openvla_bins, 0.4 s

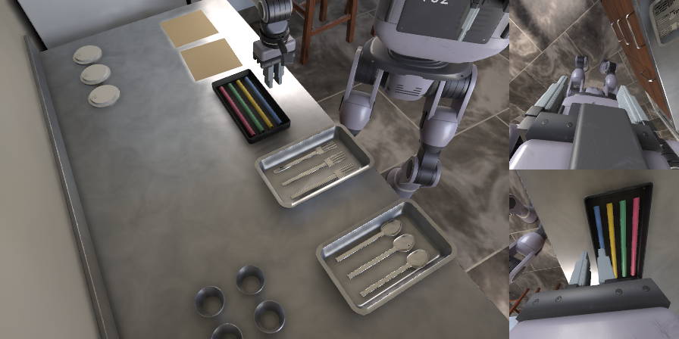R 50 -240 966, 2 57 82, -88 40 -25, 18. L 478 -272 736, 4 56 83, -95 -23 20, 94. Camera 764, -4 -56 -83

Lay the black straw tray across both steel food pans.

120 137 168 128 128 128 49 128 128 128 128 128 128 255
